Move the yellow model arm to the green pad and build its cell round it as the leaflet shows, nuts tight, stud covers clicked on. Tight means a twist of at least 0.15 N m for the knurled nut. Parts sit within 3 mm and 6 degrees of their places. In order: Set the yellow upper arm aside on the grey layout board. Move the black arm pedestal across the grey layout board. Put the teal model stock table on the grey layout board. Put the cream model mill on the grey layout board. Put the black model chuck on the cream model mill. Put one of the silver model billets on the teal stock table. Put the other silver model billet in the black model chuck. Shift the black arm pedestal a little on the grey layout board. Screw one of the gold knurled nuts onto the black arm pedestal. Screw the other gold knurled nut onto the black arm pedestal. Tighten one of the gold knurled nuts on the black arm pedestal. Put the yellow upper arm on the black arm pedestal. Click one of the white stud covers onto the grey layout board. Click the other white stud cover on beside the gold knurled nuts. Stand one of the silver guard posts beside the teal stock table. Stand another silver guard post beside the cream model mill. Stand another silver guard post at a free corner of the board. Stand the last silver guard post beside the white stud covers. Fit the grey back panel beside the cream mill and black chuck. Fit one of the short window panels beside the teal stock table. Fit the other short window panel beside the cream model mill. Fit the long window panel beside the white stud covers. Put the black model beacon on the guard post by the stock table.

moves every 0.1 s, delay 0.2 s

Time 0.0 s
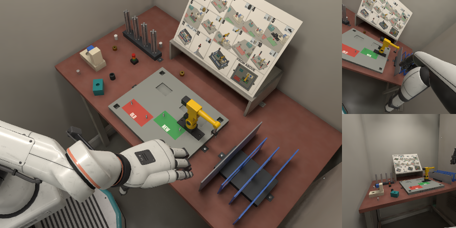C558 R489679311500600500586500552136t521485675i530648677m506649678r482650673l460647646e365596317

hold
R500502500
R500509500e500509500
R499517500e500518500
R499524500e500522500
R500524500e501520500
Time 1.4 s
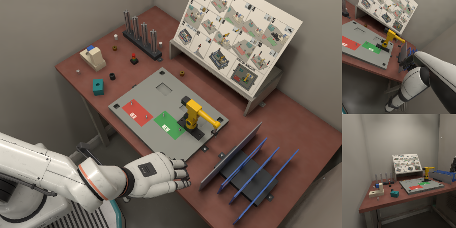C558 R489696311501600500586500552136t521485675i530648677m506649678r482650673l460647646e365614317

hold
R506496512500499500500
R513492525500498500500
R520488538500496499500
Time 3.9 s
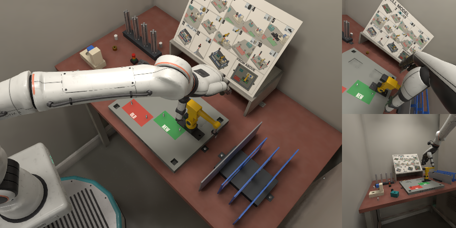C558 R523684375504600502570496571136t521485675i531648677m506649678r482632673l461640649e400618322

Rr502480445l506460437
Rr501499479l501495459
Rr501500493l500502491
R499501500t500502501i500494501m500497500l500502494
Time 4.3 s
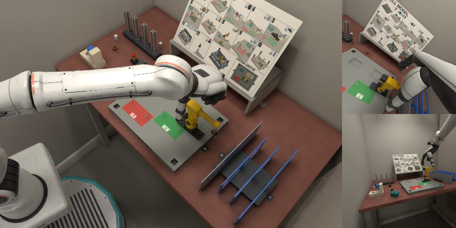C558 R523684375504600502570496571136t521484675i533648677m509649678r485557596l470554590e400618322

R498510499t500508501i500489501m500492500l500501497
R497521499501499499500t500512501i501486500m500488500
R498527499t500514501i501488500m500488500
R499527499i500489500m500488500
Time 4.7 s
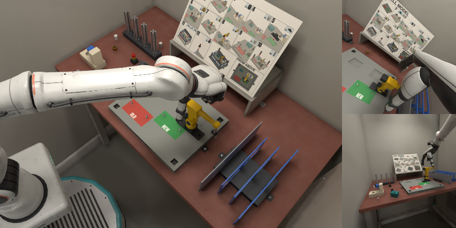C558 R522689375504600503569495572128t521490676i533637678m509642678r486557593l469556585e400618322

R499525499i500487500m500488500
R498521499i500488500m500488500
R498511499t500501498i500488500m500488500
R499503499t500507499i500488500m500488500
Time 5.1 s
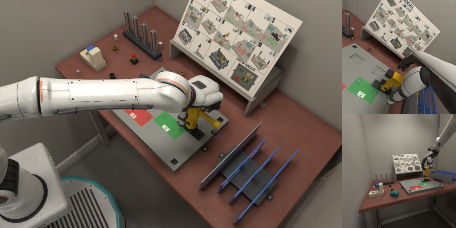C558 R522699375504600503569495572103t522502678i534623678m509628678r486557593l469556585e401619322

Rt500511500i500488500m500488500
Rt500511500i500488500m500488500
Rt500512500i500489500m500488500
Rt500511500i500495500m500488500
